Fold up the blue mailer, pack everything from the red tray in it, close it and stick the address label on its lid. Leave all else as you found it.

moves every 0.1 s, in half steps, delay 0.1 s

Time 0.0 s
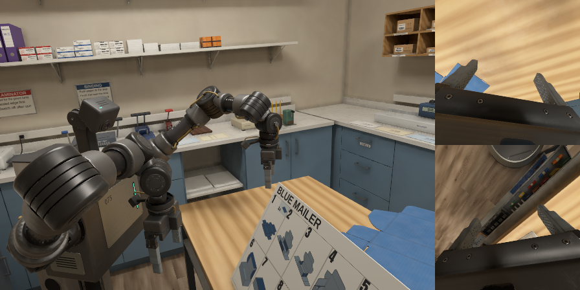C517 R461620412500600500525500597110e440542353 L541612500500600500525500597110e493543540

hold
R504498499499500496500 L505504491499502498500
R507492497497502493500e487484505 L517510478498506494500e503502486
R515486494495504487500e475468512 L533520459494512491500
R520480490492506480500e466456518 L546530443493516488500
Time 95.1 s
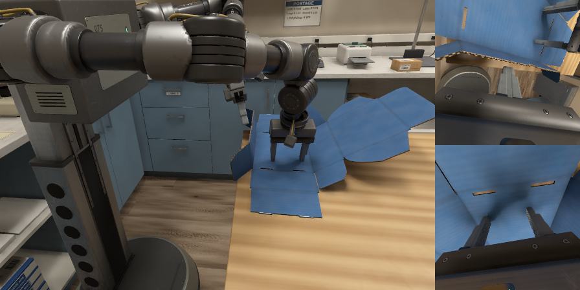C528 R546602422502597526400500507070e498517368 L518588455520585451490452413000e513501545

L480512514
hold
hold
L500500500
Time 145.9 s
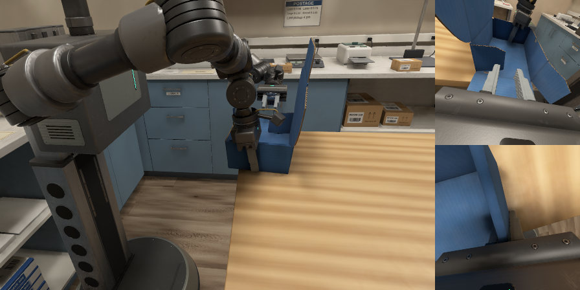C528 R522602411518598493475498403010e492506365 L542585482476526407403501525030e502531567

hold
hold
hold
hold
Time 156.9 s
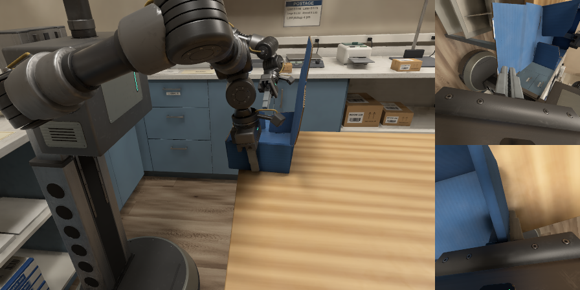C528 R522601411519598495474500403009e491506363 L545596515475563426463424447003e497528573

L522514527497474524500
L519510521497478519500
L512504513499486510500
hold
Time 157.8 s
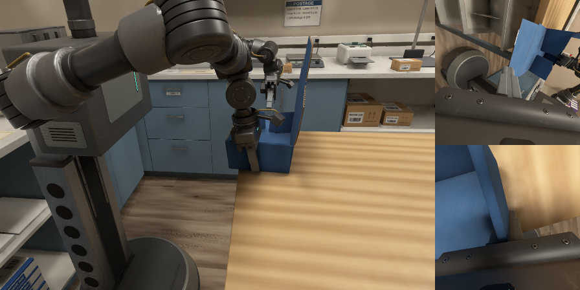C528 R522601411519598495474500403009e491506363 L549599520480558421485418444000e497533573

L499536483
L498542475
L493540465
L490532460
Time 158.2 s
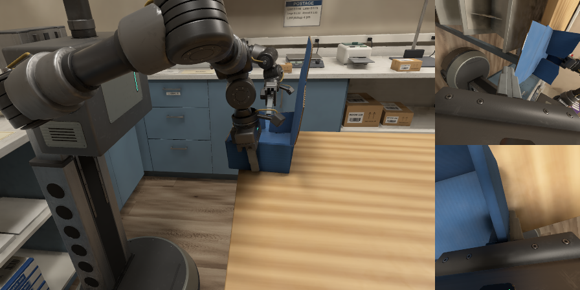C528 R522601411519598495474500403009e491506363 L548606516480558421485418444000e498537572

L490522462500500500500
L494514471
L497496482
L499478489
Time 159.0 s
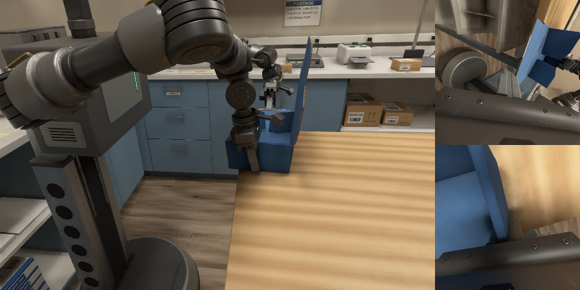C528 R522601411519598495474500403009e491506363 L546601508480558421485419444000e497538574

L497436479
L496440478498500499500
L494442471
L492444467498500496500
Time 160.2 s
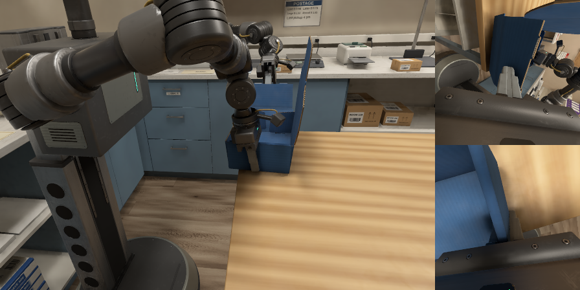C528 R522601411519598495474500403009e491506363 L541573487485559421479420444000e494528576

L484488439512500492507
L489494440519498490509
L492500442526496488500
L493504447530496487511
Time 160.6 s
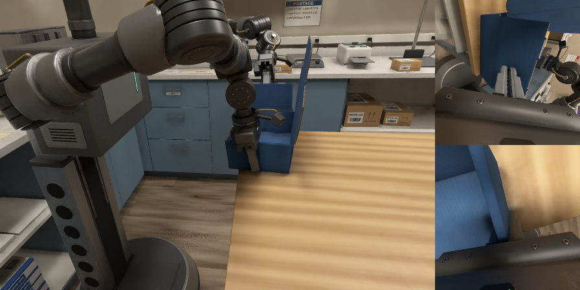C528 R522601411519598495474500403009e491506363 L538571475489567427475427437008e497525572

L494508458532496485500
L495510472533496486509
L497512482532494488500
L497512485532494488509
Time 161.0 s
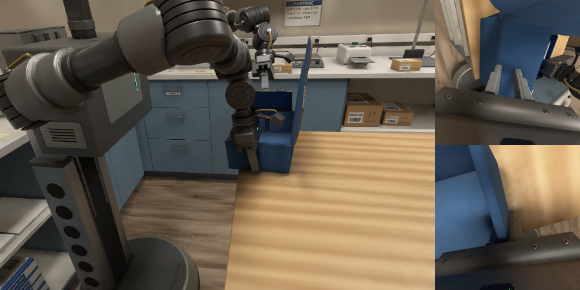C528 R522601411519598495474501403009e491506362 L537572468498582443471445422024e503518562

L499514486532494488500
L500512484532494488511
L501514490533494489500e516454432
L501514496532494488511
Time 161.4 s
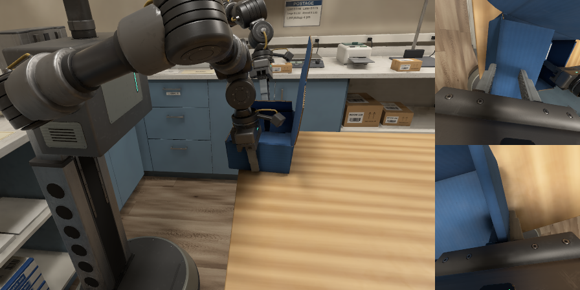C528 R522601411519598495474500404009e491506363 L537574466507592461471465411044e507510551

L501514498532494488500
L502514501532494488505e505456430
L503512503528494490500
L503508503521496491500e495464451
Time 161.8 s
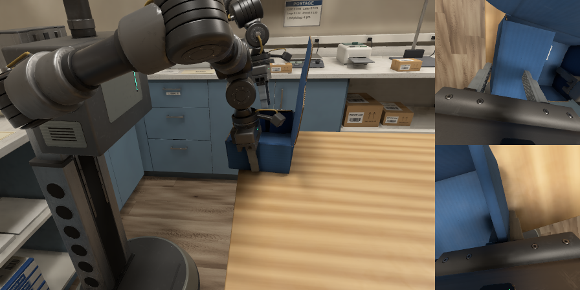C528 R522601411519598495474500404009e491506363 L537577466516597481472486405060e509502538

hold
hold
hold
hold
hold
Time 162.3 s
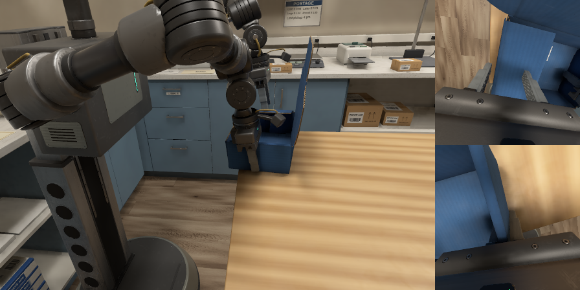C528 R522601411519598495474500404009e491506363 L537577466519597488473493404060e508497532

L502508501504498498505
L503516500507498498506
L503524500510498498500e505496470
L504528498511498499497
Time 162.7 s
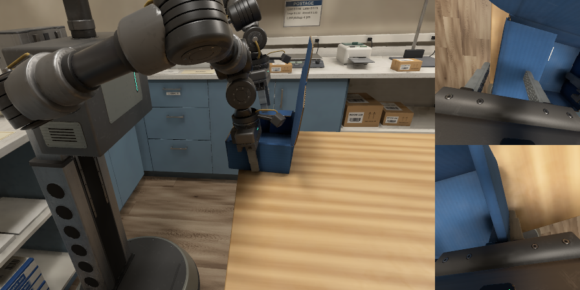C528 R522601411519598495474500404009e491506363 L537579466519598490474496404066e509497530

L503530497508498497500
L501534498504498498494
L500536500
L500540503502500501493
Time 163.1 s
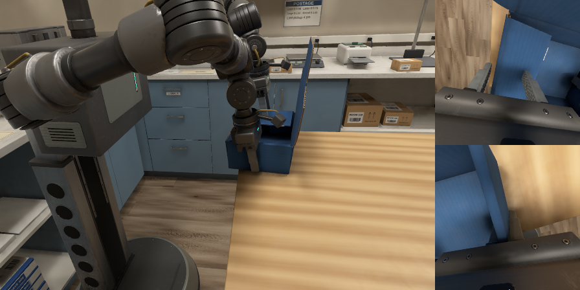C528 R522602411518598495473500404009e491506363 L537584465521598494475500403060e510498526

L500542500e509518489
L499544502503500500497
L500536500
L500528500
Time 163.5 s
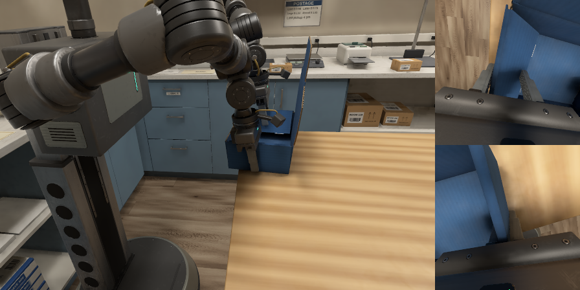C528 R522601411518598495474500404009e491506363 L537591465520598495475500403050e512501525

L502524501
L502518501
hold
hold
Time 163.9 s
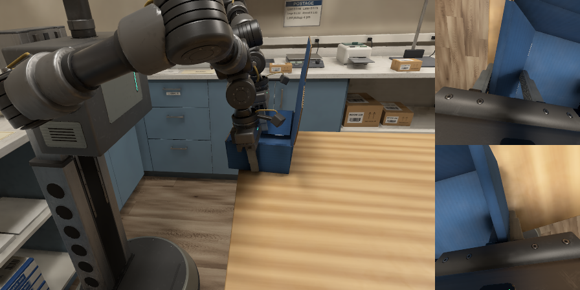C528 R522601411519598495474500404009e491506363 L537595465521598495475500403050e513504524

hold
L502502501500500500490
L502502501500500500490
L502502501500500500490
hold
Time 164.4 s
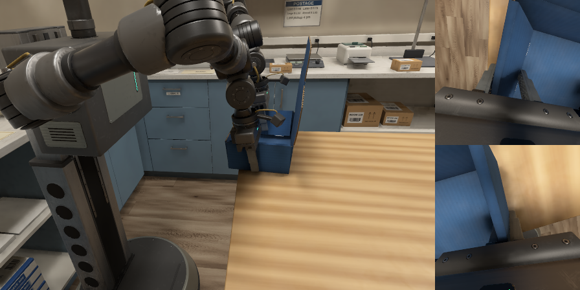C528 R522601411519598495474500404009e491506363 L537595466521598495475501403041e513505524

L501500498500500500497
hold
L500500497500500500490
L500500500
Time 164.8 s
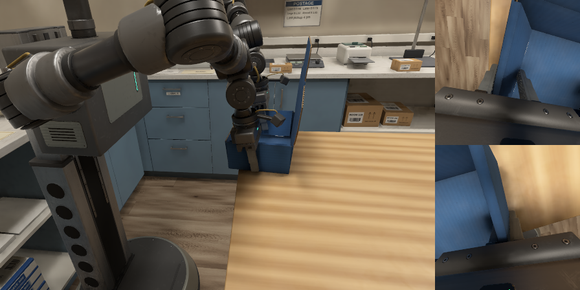C528 R522601410519598495474500404009e491506363 L538595466521598496475501403033e513505525

L501502498499500502490
L502502504499500502490
L502500504500500500490
L502500507500500500490
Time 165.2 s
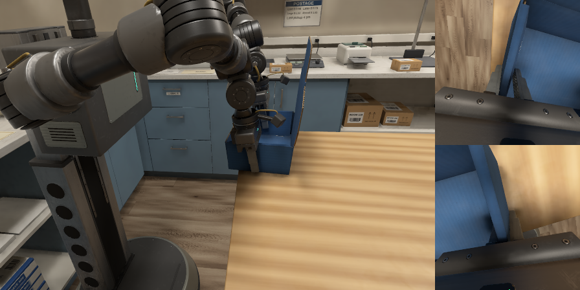C528 R522601410518598495474500403009e491506363 L538595467520598495475500403021e513505526

L503502508500500500490
L503502508503500500491
L502502507503500500493
L500502503501500498495
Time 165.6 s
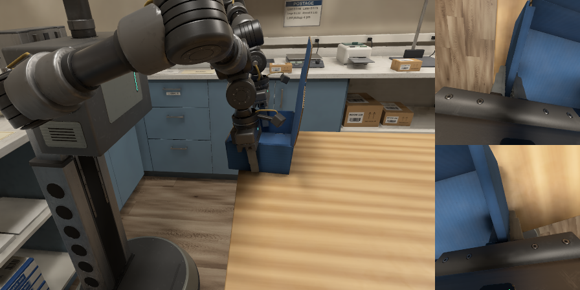C528 R522601410518598495474500403009e491506363 L538595469520598495475500403009e512505528

L503502503500500500495
hold
hold
L502502501
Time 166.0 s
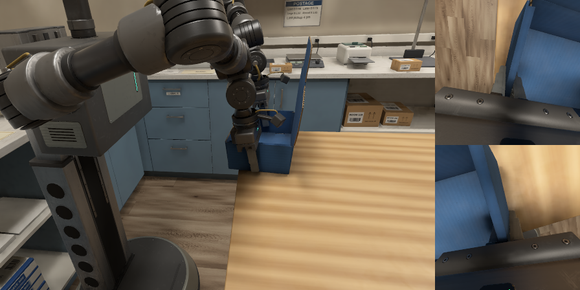C528 R522601410518598495474500403009e491506363 L538595469520598495474500403009e512505528

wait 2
L502502501500500500508
hold
L502508501503500500500
L503516503
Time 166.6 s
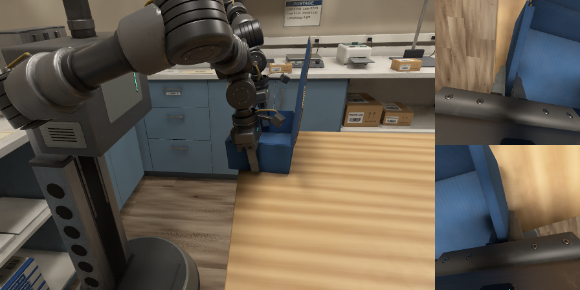C528 R522601410519598495474500403009e491506363 L538595469520598495474500403009e512505529

L503522503
L503528503504498498508
L502530504
L503528503506498500500
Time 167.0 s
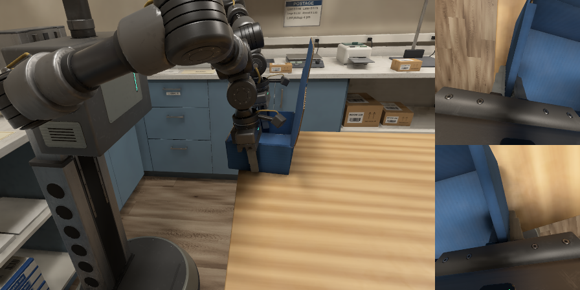C528 R522602410517598495474500404009e491506363 L539597469521598496474502403010e513506528

L502528504506500500500
L502528504507500498508
L502528504507498498500
L503522503506498500508
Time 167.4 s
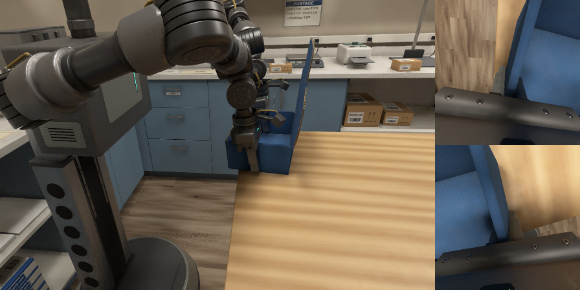C528 R522602411517598495474500404009e491506363 L539601470521598497474503403011e514508526

L503522503
L503524503
L503526503
L505528504504498498500
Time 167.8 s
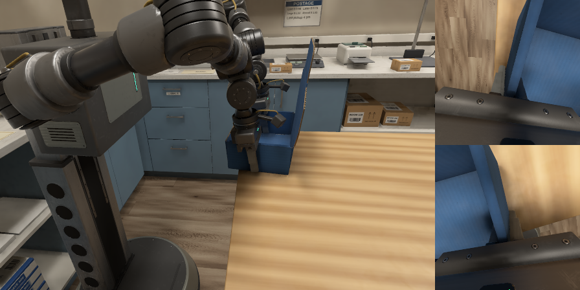C528 R522602411517598495474500404009e491506363 L539601470520598497474503403011e514509526

L506530502
L506534502
L507536504
R506502502 L509538502
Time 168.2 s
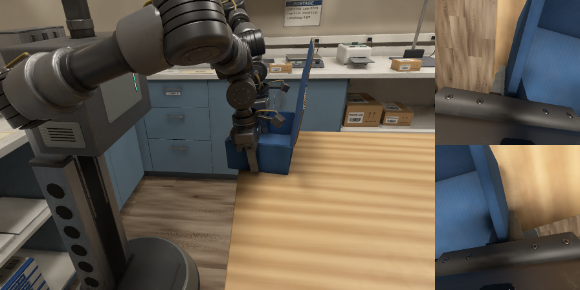C528 R522602411517598495473500404009e491506363 L538602470520598497474503403011e514510526

hold
hold
L509530502501498496490
L509524502
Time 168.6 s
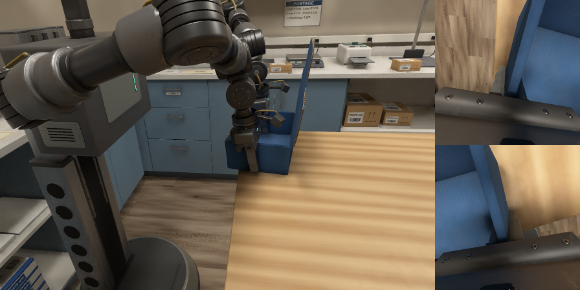C528 R522602411517598495473500404009e491507363 L538602470519598498474503404011e515510526

L507516501498498496500
L507510501
L506504500498500496500
L506500500
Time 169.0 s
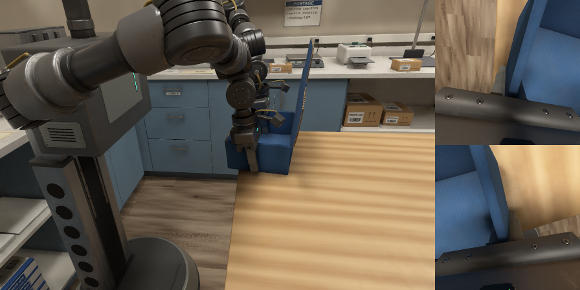C528 R522602411518598495473500404009e491506363 L538602470519598496475501403009e514510527

L504498498e497492500
L503500500498500499500
L501500498
hold
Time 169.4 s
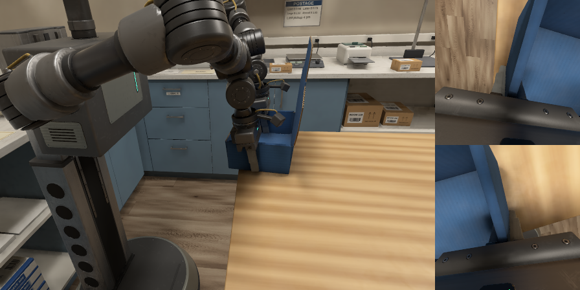C528 R522601411519598495473500404009e491506363 L539601470520598495475501403009e514509527

hold
R502500501498498499515
R502496501
hold
R499496502
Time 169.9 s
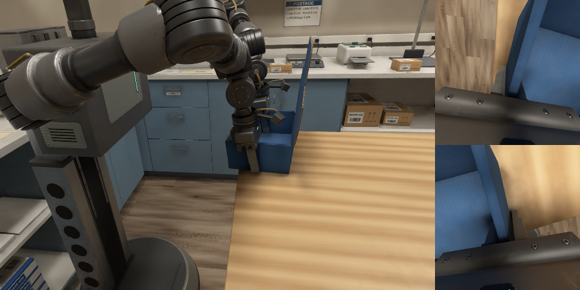C528 R522601411519598494474500403024e491506363 L539601470520598495475500403009e514509527

R496486502
R490470502
R487446502
R486430501501500498500
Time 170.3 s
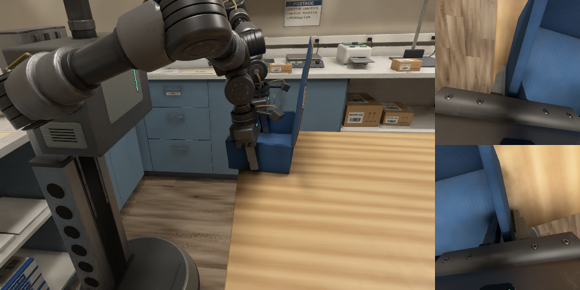C528 R522598411520598494474500403024e490504363 L539601470520598495475500403009e514509527

R485426503508498497500
R483432507515496495500
R485436508523494491500
R488440508528492490500e461478429
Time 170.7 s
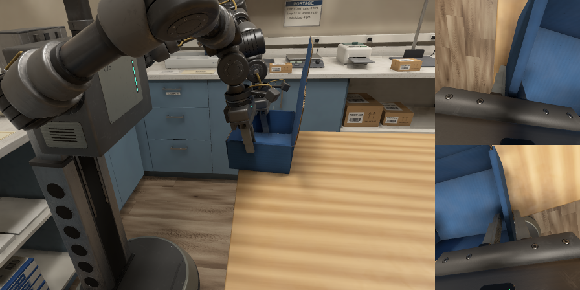C528 R519585412522598499476505403024e485495358 L539601470520598495475500403009e514509527

R492452503525494490500
R493464502518494492500
R496482502
R499492502504498498500
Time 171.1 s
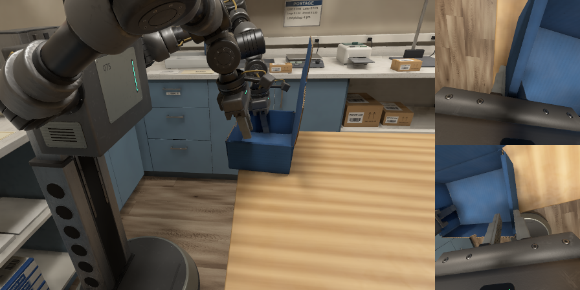C528 R517575413528595515481521404024e478492346 L539601469520598495475500403009e514509528

hold
hold
hold
R500496500 L500496500
R500484500e500484500 L500484500e500482500
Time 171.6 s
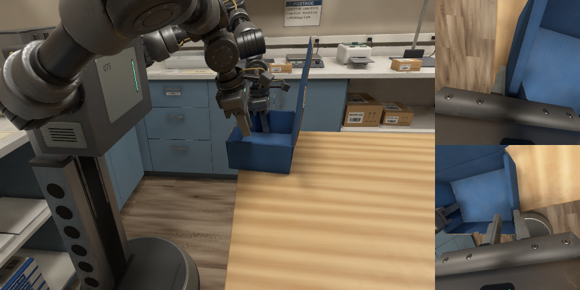C528 R517574413529594517482523405024e478492345 L539601470520598495475500403009e514509527

R500466500e500466500 L500466500e500464500
R500450500e500452500 L498448499e499450502
R497442500e497448500 L498440499e497446503
R499446502e497452500 L498446499e497450503
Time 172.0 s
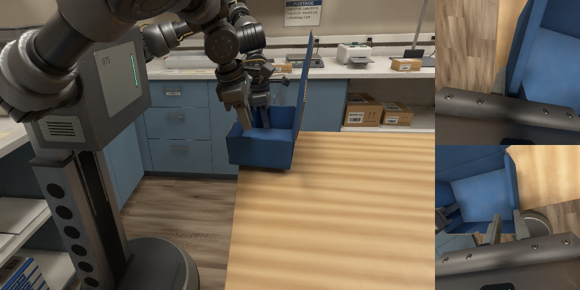C528 R517568413529594517482523405024e477487345 L539596470520598496475501403009e514503527

R500454500e500456500 L500454500e500456503
R500458500e500456500 L500458500e500458503
R500456500e500456500 L500456500e500456503
R500466500e503462500 L500466500e502462501
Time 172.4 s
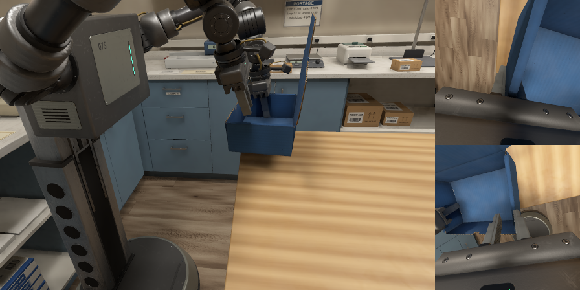C528 R517558413529594517482523405024e477478345 L539586470520598496475501403009e514494527

R499482502e506476500 L498480499e503478500
hold
L500500500
hold
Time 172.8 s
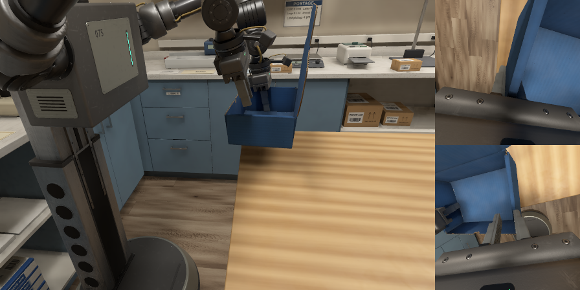C528 R516554413529594517482523405024e478472345 L539581469520598496475501403009e514489527

hold
hold
R498498499 B500500498
B500500493
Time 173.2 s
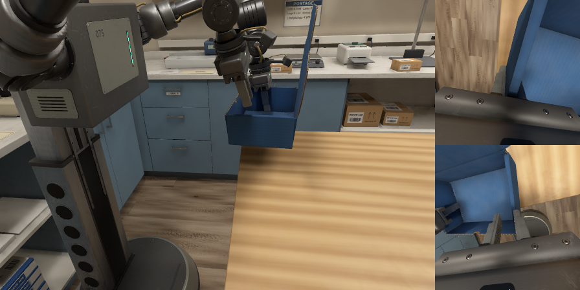C528 R517554413529594517482523405024e478472345 L539581470520598496475501403009e514489527

B500500485
B500500477
L498498496 B500500470
B500500463
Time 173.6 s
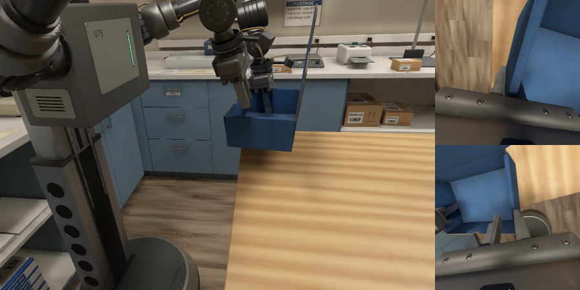C528 R515554409529594516478523405024e473472342 L540582464520598495471501404009e517489523

B500500456
R498500499 B500500448
L500498497 B500500443
R497500497 B500500437
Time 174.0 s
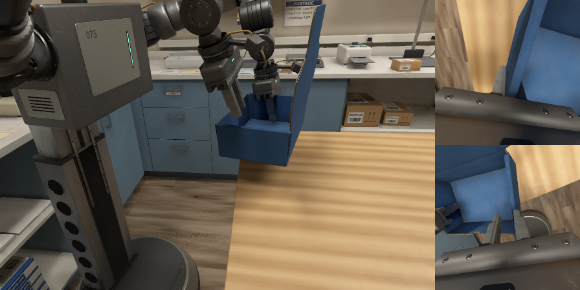C528 R509554394531594512466523409024e459472333 L540581446519598492459501409009e525489507

R497500497500502500500 B500500433
B500500428
L498500499 B500500424
L498500499497502500500 B500500420
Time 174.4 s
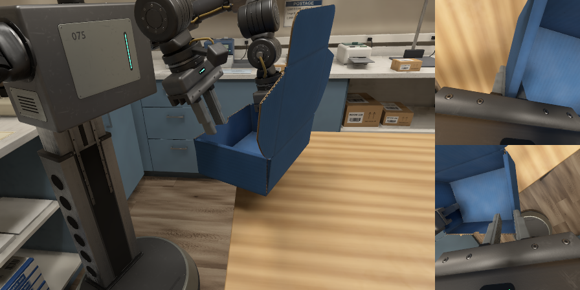C528 R495554372533594506448523418024e434472323 L536581417517598489442501419009e534489480

R498498499 B500500418
B500500417
B500500415
B500500416
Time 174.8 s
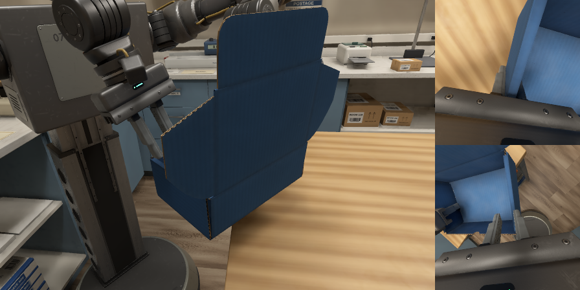C528 R473554351533594497429523433024e402472318 L524582384513598484423500436009e537489446

B500500416
B500500417
B500500418
B500500421
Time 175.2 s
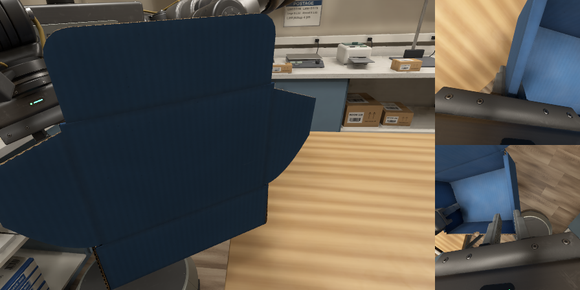C528 R446554335532594489415523453024e369472321 L503582355509598481410500457009e531489412

B500500425
B500500429
B500500432
L502498501 B500500437
